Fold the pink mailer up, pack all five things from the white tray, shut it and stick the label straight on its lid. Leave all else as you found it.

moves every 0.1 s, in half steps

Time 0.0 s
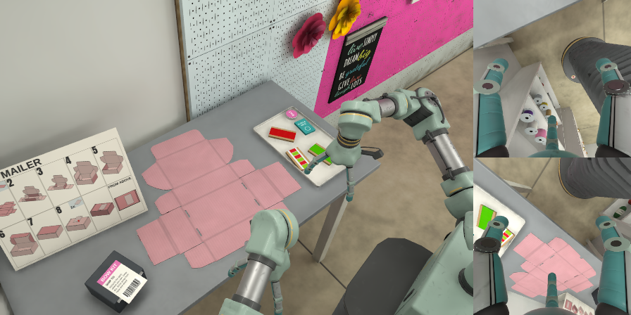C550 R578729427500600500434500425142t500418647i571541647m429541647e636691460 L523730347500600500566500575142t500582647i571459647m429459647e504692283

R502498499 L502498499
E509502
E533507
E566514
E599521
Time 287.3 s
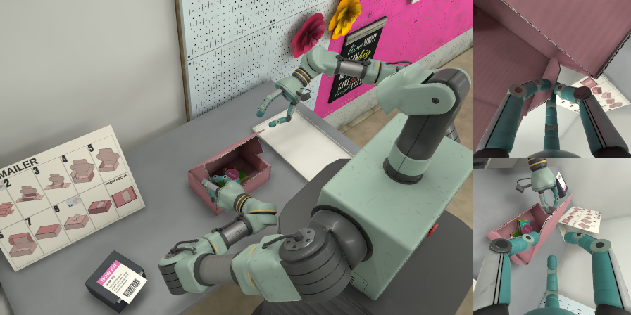C550 R527716475433550445426452547046t500469647i527516647m474515646e633687484 L483751435432530567491587452000t500505646i511496645m495495646e475719347

R490516473510504507500
R479532453517508514500
R467540443517508514500
R458536449511506511500
R465524464507504507500
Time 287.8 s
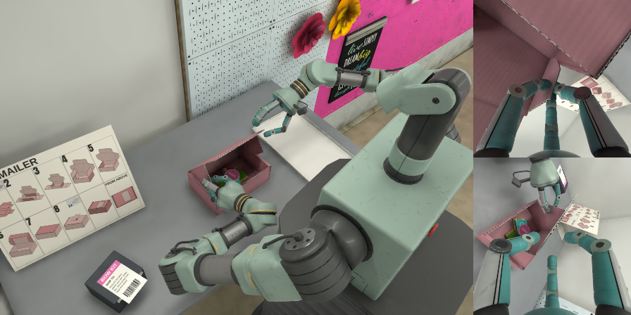C550 R523722468428549451431444545046t500469647i527516647m474516646e634692482 L483751435432530567491587452000t500505646i511496645m495495646e475719347

hold
hold
hold
hold
hold
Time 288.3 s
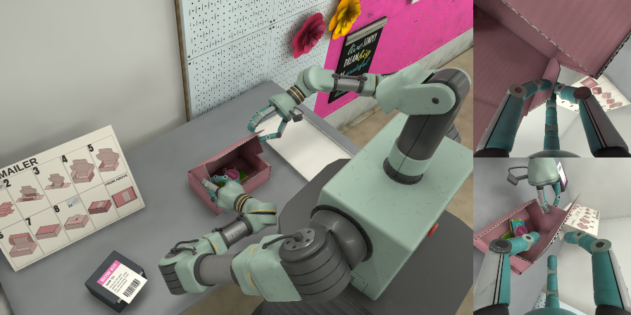C550 R520724466427549452432442545046t500469647i527516647m474516646e633694482 L483751435432530567491587452000t500505646i511496645m495495646e475719347

R499494496525482514500t500503499i497498499m502499499
R497490491550466532500t500509497i490494496m510494496
R500492489569456545500t500505500i496497500m504498500
R503496486573456549500t500503501i498499501m502499501
R507500485564470543500t500498501i502501501
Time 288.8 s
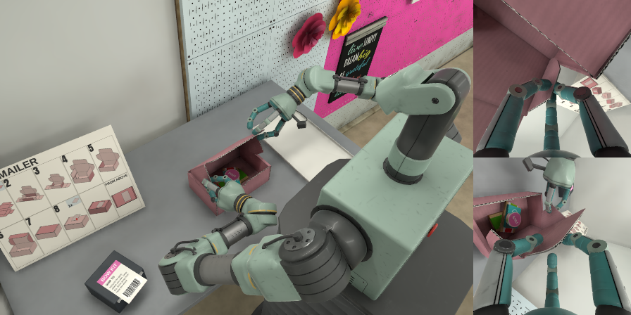C550 R520723465427549453440421512034t500475646i521512646m478513646e633697480 L483751435432530567491587452000t500505646i511496645m495495646e475719347

R509502483552482536500t500509497i489494496m511493496
R513506482543494533500t500517493i480487490m521488490
R514508483541498533500t500516493i480487489m520488489
R513510485539500534500t500508497i493493497m506496497
R512512486541500533500t500501501i506499504m494504505
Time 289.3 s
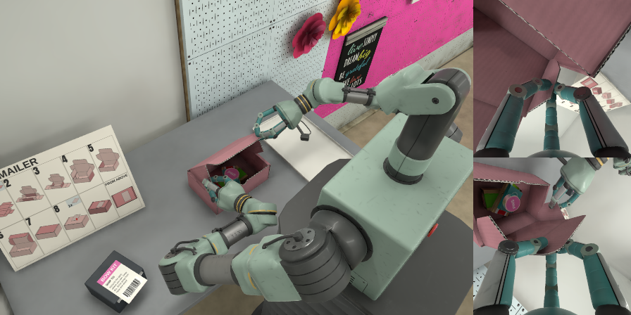C550 R522725463418543463463410478006t500483643i505509640m493502639e640701475 L483751435432530567491587452000t500505646i511496645m496495645e475719347

R512516486541500533500t500499502i508500505m492507506
R512518486539500532500t500498501i509499504m492506505
R510520487541500533500i509499503
R507520487536500532500t500498501i509499503m496502502
R504516490528500523500m497502501
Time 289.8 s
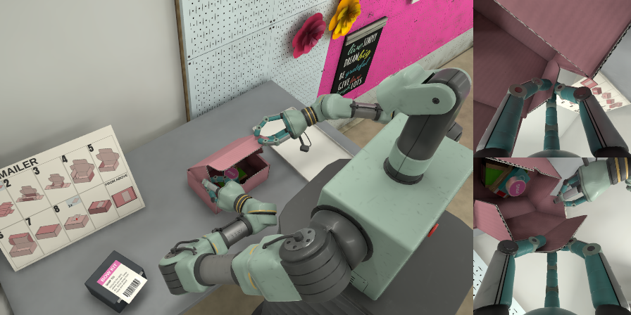C550 R524728461409532473483412455021t500479646i511512644m484509645e647708468 L483752435432530567491587452000t500505646i511496645m496496645e475719347

Ri507498502m497502501 Lt500483489i479510486m519513485
Ri506498502 Lt500485491i481508488m516511487
R499502496503500503500
R499500496t500500499i506498501
Rm499501500
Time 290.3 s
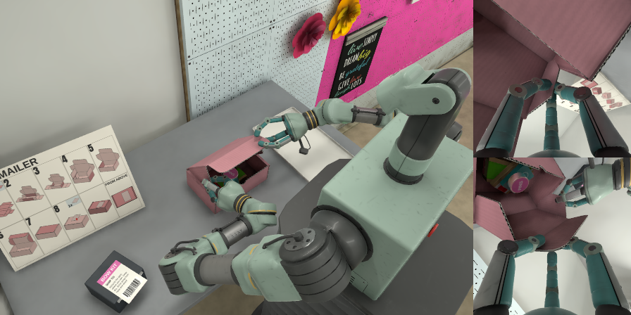C550 R524729461408530474486414451025t500478646i513513645m482510646e648711465 L483751435432530567491587452000t500505646i511496645m496496645e475719347

hold
R500500494501500501500i505497501
R499508493513500510500 L501500496
R499516493524500519500 L501504496
R500524494532500527500 L501506496
R501526496536500532500 L500506497
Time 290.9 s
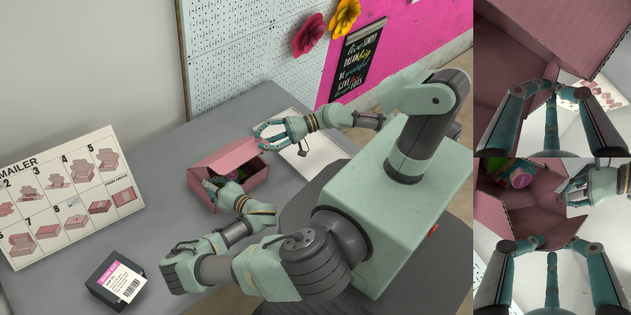C550 R524730461406526476492417445027t500478646i514514645m481511646e649715461 L483752435432529567491587452000t500505646i511496645m495496645e475719347

R501526496538502533500 L501504499
R500526497541502533500
R499524499541502533500
R496522499541502533500
R496520499539502534500
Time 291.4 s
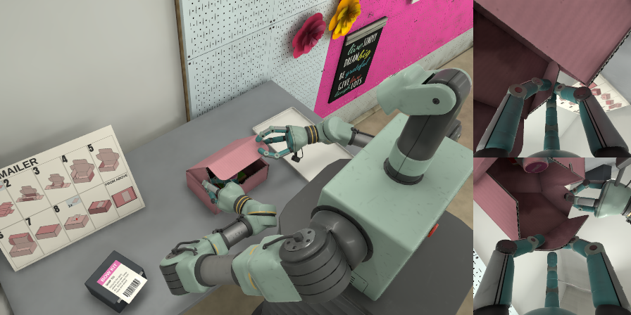C550 R524735461402509481509436423027t500477646i514513645m481511646e646730444 L483753435432529567491587452000t500505646i511496645m495496645e475719347

R496518499538500533500
R496512499527500524500
R497506497517500514500
hold
hold
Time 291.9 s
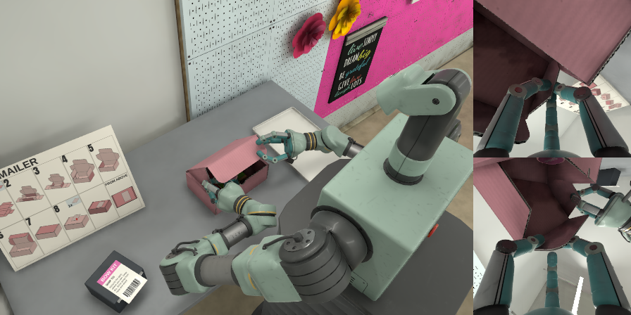C550 R524737461402498481518452414027t500477646i515513645m481511646e640737433 L483753435432530567491587452000t500505646i511496645m495496645e475719347

hold
hold
R500494497489500491500
R501488496476500481500
R503482494468500473500t500501500
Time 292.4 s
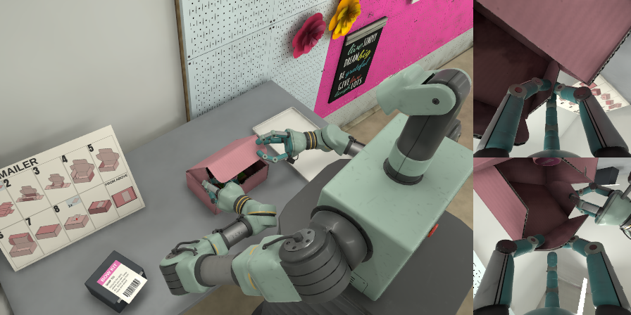C550 R524736461402502481515446417027t500477646i515512645m481511646e642736435 L483753435432530567491587452000t500505646i511496645m495496645e475719347

R502480493464500468500
R503478494462500467500
R501478496458502465500
R501476499438506462500t500499500i504500501m499500500e518412605
R501476501414510458500t500497500i506501501m497501500e508406606
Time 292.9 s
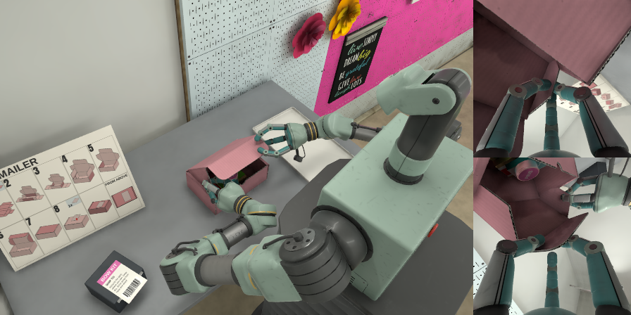C550 R524733461404518479498421439027t500477646i516512645m481511646e648723453 L483753435432529567491587452000t500505646i511496645m495496645e475719347

R500478506393516453500t500492501i511504502m492504501 Le497496506
R498482510382522450500t500492500i511504501
R517476517399522451500i510503500
R552460525436516459500i506502500
R569448525474510461500t500494500i506503500m494504500
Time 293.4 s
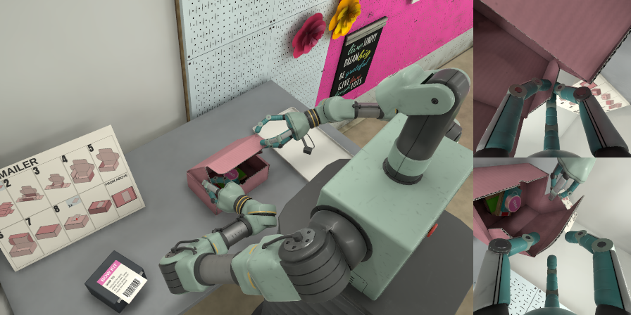C550 R526730463408531475469405496047t500469646i528516646m474515647e650704469 L483753435432529567491587452000t500505646i511496645m495495645e475719347

R561442519501504458500t500493500i504503500m494504500
R539442512513502451500
R518444507519500442500
R503444503524502432500 L499500496
R486446497526502427500t500494500i505503500m494503500
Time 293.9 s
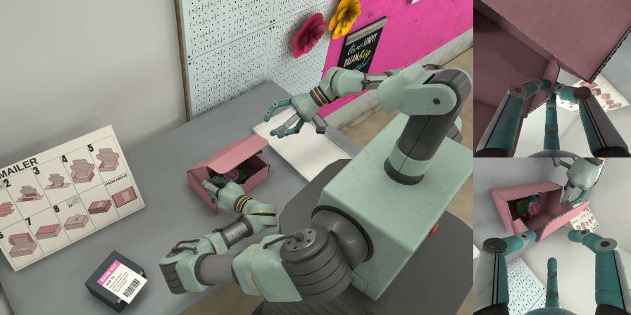C550 R534720466424561478439421492059t500462646i532519646m468519647e649685479 L483753435432529567491587452000t500505646i511496645m495495645e475719347

R466454488528502425500 Lt500484490i480510487m518513486
R444464477529502424500 Lt500482488i477512484m521514482
R411480458531502423500 Lt500480486i475513481m524516480
R381496440534500423500
R371504430534500426500 Lm523516480
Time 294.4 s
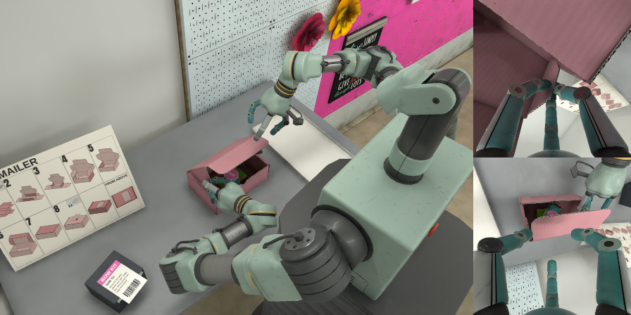C550 R521717460469595494407469481070t500457646i537521646m462521647e608676490 L483753435432529567491587452000t500504645i510496645m496495645e475719347

R376506430532498433500
R413500448523500452500
hold
R485496487
hold
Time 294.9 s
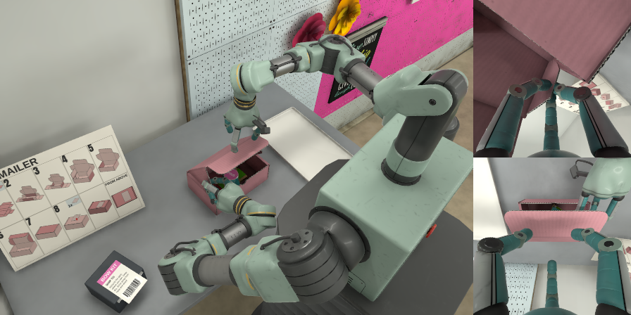C550 R507718452495600506402496479070t500457646i537521646m462522647e572663483 L483753434432529567491587452000t500504645i510496645m496495645e475719347

Lt500482488i477512484m521515482
R501498499500500500500 Lt500486492i482509489m516512488
Lt500485491i481509488m517512487
R501506496
R506528500500498500500 Lt500483489i478511485m520514484
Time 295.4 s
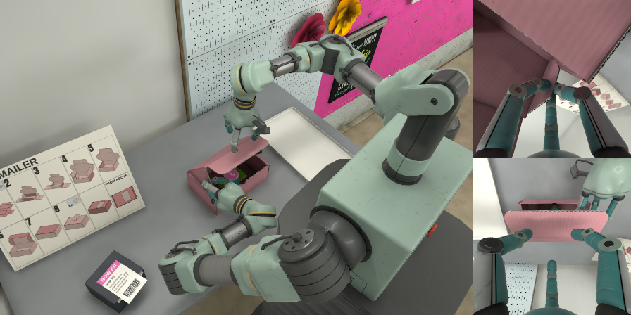C550 R507718452495600506402496479070t500457646i537521646m462522647e572663483 L483753434432529567491587452000t500504646i511496645m496495645e475719347

R510548502e510550499 Lt500485490i480510487m518512486
R511558500e511560497 Lt500483489i478511485m520514484
R510556496 Lt500481487i476512482m522515481
R507548493 Lt500480487i475513482m523516480
R504540493500500500500
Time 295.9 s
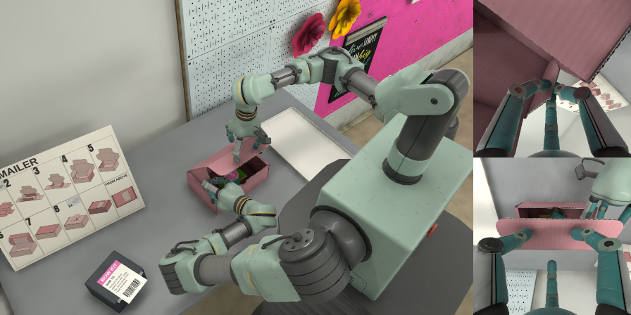C550 R509729452495600505402496478070t500457646i537521646m462522647e573672482 L483753434432530567491587452000t500504646i511496645m496495645e475719347

R503536494499500499500i501501500 Lt500484490i479510486m519513485
R500532497497500497500t500499500i502502500m499501500 Lt500486492i482508489m516512488
R497528500499500499500i503502501
R496520501
Ri503503501 Lt500485491
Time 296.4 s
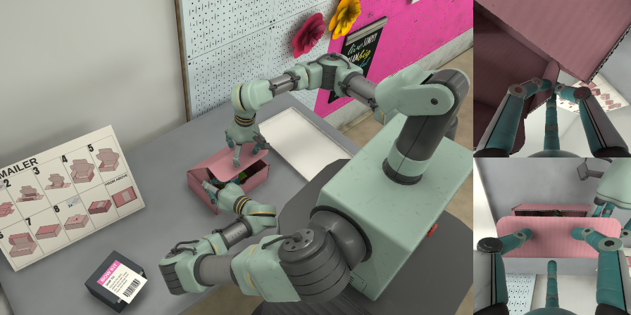C550 R509734452496600504402497478072t500456646i538521646m462522647e574677481 L483753434432530567491587452000t500505646i511496645m495496645e475719347

hold
Ri503504501
hold
hold
Ri503505501 L501494499t500487492i483507490m515510489
L503492497t500493495i488504494m508507493
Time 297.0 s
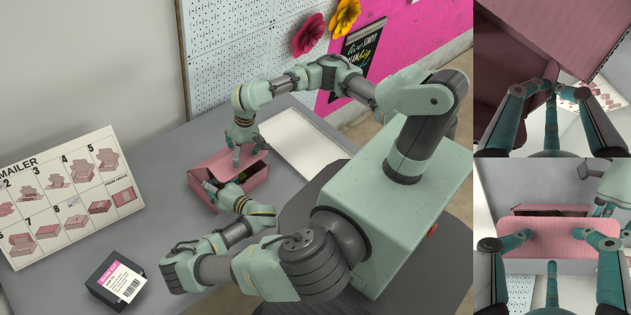C550 R508735452496600504402497478072t500456646i539521647m462522647e574678481 L483753434432530567491587452000t500505646i511496645m495496645e475719347

L506488489t500509499i502496499m493498499
L513484476497500500500t500507500i500497501m494498501
L519478445484506501500t500515501i507492502m487493502e483494469
L518474415469514502500t500510501i505495502m493496502e464480449
Ri500503500 L496470407449528505500t500513500i512491500m488493501e427436442
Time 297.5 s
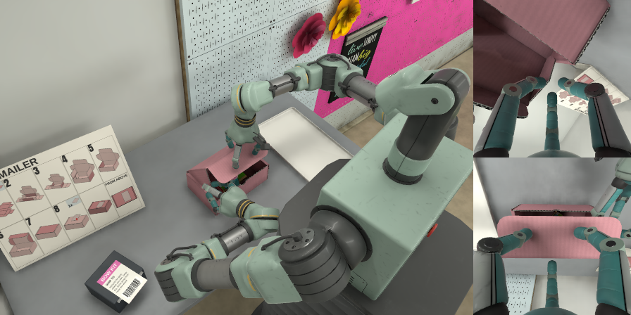C550 R509735452496600504402497478075t500456646i541524647m462522647e574678481 L486750426435536567488582444023t500521647i518490647m485491646e473719343

Ri499502500 L469468413435540505500t500515500i518488499m485491501e399388448
L446468430426552505500t500521500i521488499m479488500
Ri498502500 L433470442422560506500t500502500i501500500m497498500
Ri498501500 L430474457423568510500t500503500i501501500m496497500
L430478474426576513500t500508500i505498500m492495500
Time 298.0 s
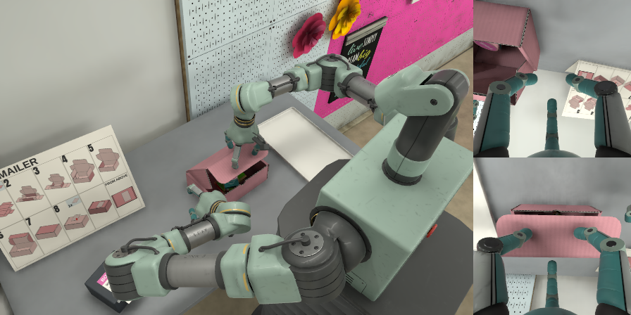C550 R508735452496600504402497478075t500456646i541524647m462522647e573678481 L475746414456565562458546422053t500535647i530482647m471483647e453691333

L431484503430582520500t500520500i516491500m482490500
Ri497501500 L427486534435588527500t500521500i519489500m480489500e475330541
Ri497500500 L425488570439592535500e495340586
Ri497500500 L424488594444596540500
Ri497500500 L428488601451594539500
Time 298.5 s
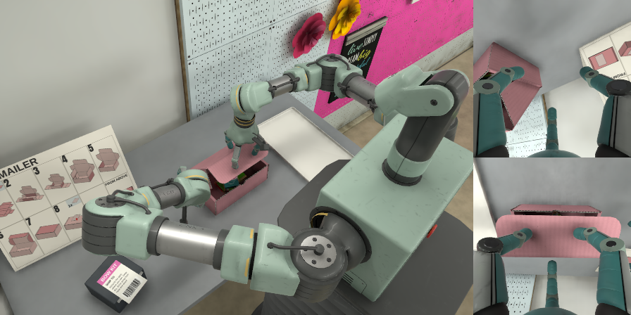C550 R508735452496600504402497478074t500456646i540523647m462522647e573678481 L461746423475583550412503452099t500558647i550471647m450471647e448659341

L432488597457590536500
Ri496500500 L439488587463582531500e566398640
Ri496499500 L451486581470572526500e570422630
L462484576477564522500e561458606
L471486573481558521500e543498576
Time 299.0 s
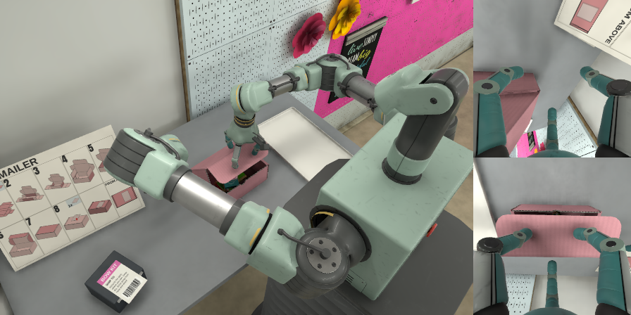C550 R508735452496600504402497478074t500456646i540524646m462522647e573677481 L451745439482590540402479503100t500558647i551471647m449471647e458640365

L483494583481560521500e525546554
Ri496498500 L511504612481566521500e522596554
Re499502499 L538514636481572521500e537632570
Ri496498500 L560524648483572520500
Ri496498500 L573536641487564518500
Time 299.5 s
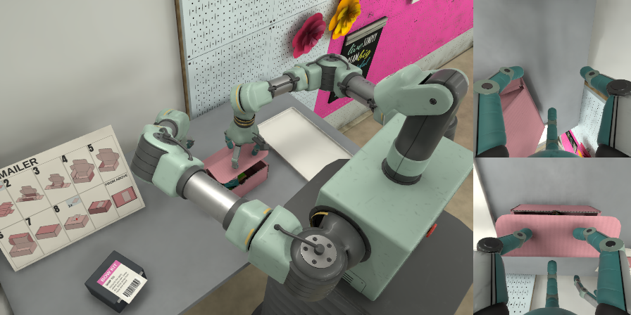C550 R508735452496600504402497478073t500456646i539523647m462522647e574678481 L454747464486592536418469548100t500558647i551471647m449471647e465655378

Ri495498500 L576548621491550514500
L575558603494538511500
L564562574497524508500
L553562549
L542558529
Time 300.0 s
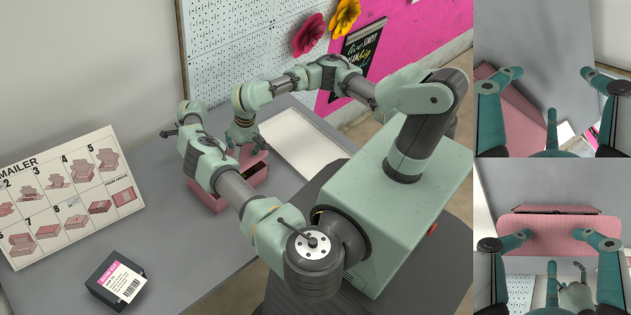C550 R509735452496600504402497478072t500456646i538522647m462522647e573678481 L466758482489593535432467565100t500558647i551471647m449471647e487676396

Ri497498500 L534546515500502503500
L525530503
hold
Ri498499500
hold
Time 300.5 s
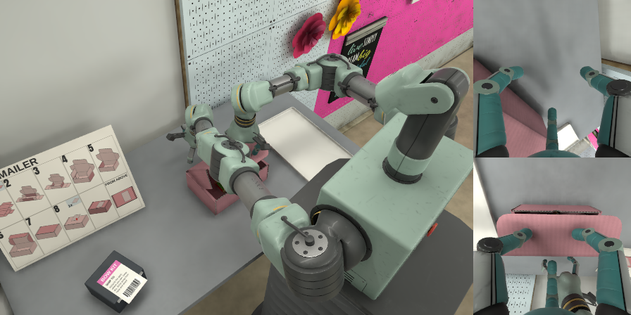C550 R509735452496600504402497478072t500456646i538522647m462522647e573678481 L470763485488593535433466566100t500558647i551471647m449471647e501685401

hold
Ri499499500
hold
hold
L509490489500502500500
L516488482
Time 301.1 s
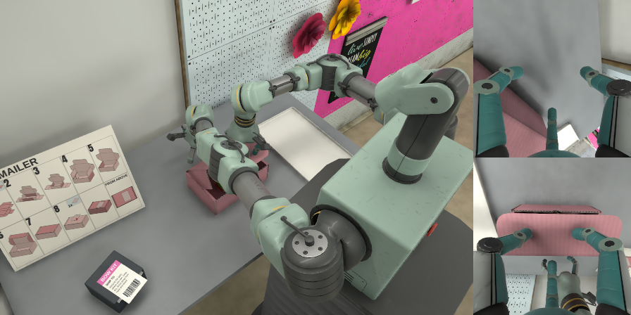C550 R509735452496600504402497478073t500456646i538522647m462522647e574678481 L470763485488593535433466566100t500558647i551471647m449471647e501685401

L522486473501504499500
L526486464e418452468
R501500499503500500500 L529488458
R503504497506502503500 L529490461
R503510494510504507500 L524494468
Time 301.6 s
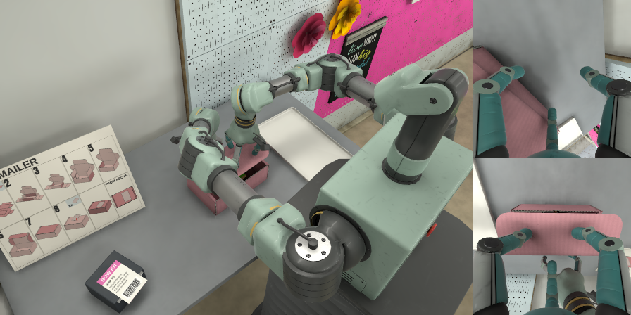C550 R509735452495600504402497478072t500456646i539521646m462522647e574678481 L474762480488592536434466567100t500558647i551472647m449471647e485675395

R503516494515504513500i498501501 L517496478
R501518496522504517500t500502500i496502500m501499500
R501520499527502522500t500503500i493500500m505497500
R500522500529502524500t500507499i489498498m509495498 L507498493i500494499
R501526501532502527500t500511498i483494497m514492497 Li501493499
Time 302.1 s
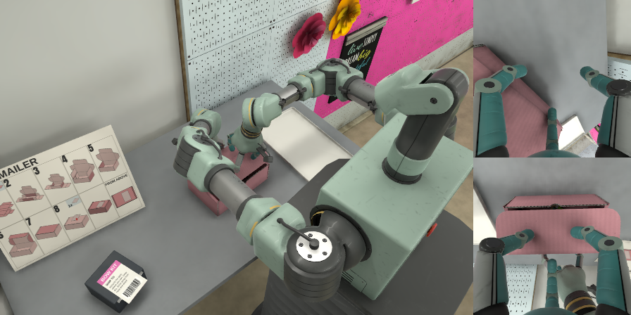C550 R509739451484597517403488478067t500459646i539519646m466520646e575681481 L476761478489593536434466567098t500558647i550476647m449471647e483673394

R503530500535502530500 Li501492499
R506536497539502532500t500497501i499504501m495503501e514562483 Li502491499
R506540494541502533500t500494502i504507503m492505502 Li502491499
R507544490541502533500i506509503m490506502 Li502491499
R506542489536502532500i504509503m496502501 Li502491499m500499499
